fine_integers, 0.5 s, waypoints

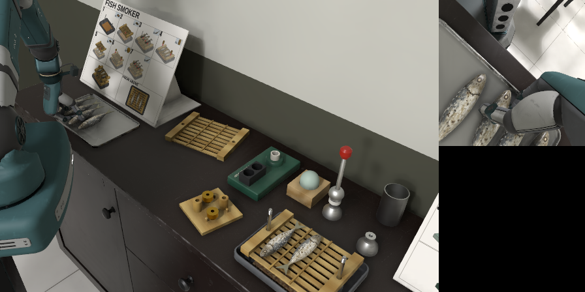R 75 566 863, 48 36 -80, -64 -48 -60, 0, tips 53 40 119, 20 48 121, 5 40 64. Base. Camera 343 -625 1597, 12 79 -60, 99 -15 1
7532,56578,86268,-22751,11291,-3799,0,5272,3965,11908,1992,4763,12078,515,4029,6429,0,0,0

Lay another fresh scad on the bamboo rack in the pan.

7633,56577,87424,-22683,11493,-3879,0,4364,4791,11909,2005,4677,12074,514,4021,6427,-1,1,3
